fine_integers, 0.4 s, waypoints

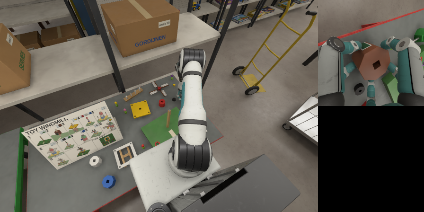R 473 -342 37, -51 -3 -86, -33 93 16, 73, tips 0 -45 146, 44 -15 146, 26 37 146, -26 36 146, -43 -14 146. Base. Camera 6 152 888, 49 -25 -83, -46 -89 0
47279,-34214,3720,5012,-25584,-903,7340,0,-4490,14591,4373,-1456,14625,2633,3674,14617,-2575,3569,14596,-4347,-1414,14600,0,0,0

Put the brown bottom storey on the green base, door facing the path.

47295,-34212,3712,4900,-25616,-924,5396,0,-3634,14380,2881,-960,14223,1876,2547,14288,-1872,2541,14288,-2933,-947,14210,11,4,1
